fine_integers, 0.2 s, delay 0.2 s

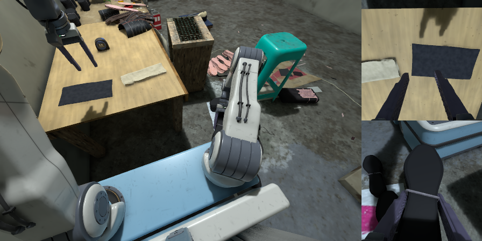R 512 -385 198, -62 37 -69, 51 86 0, 55. L 788 166 577, 12 1 -99, -8 100 0, 50. Camera 225 -24 899, 50 -18 -84, -34 -94 0
51227,-38473,19830,-6282,-22676,-2622,5501,78827,16610,57687,-1180,30153,84,4987

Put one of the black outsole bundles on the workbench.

53854,-41602,29657,-10364,-21416,-4356,4555,78819,16612,57697,-1162,30133,81,4987
